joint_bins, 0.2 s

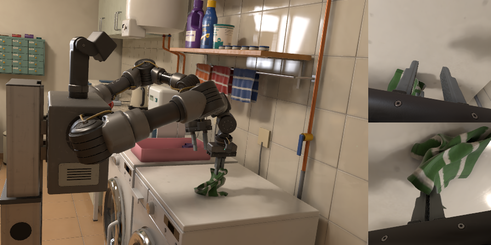R joints 111 -5 -117 64 -67 33 71, 602 1 929, 0 10 -99, -100 -2 0, 3. L joints 120 26 -117 93 -59 26 72, 590 169 984, 10 -24 -96, 99 3 10, 39. Torso joints 638. Base. Camera -50 -1242 1375, 36 92 -18, 93 -35 8

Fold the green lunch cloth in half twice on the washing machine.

122 122 119 110 131 134 118 0 128 128 128 128 128 128 128 91 128 128 128 128
